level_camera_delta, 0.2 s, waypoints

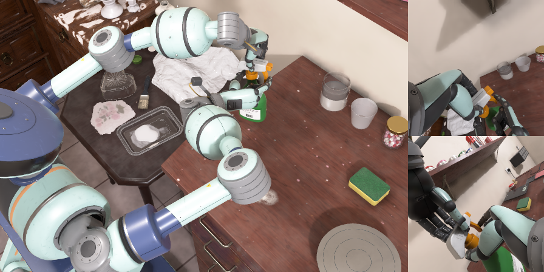R 67 1056 995, 41 17 90, 91 -4 -41, 38, tips 15 11 125, 14 84 125, 6 44 68, -10 41 60. L 66 1013 1004, -1 100 0, -56 0 -83, 18, tips 15 -28 124, 19 -61 126, 4 -60 125, -12 -58 121. Camera 1286, -6 80 60, 100 7 0

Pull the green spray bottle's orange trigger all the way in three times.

R500500499500500500498t501499500i501499500m500500502r500500502 L499498500500500500485t502465485i501525489m501508496r500503499
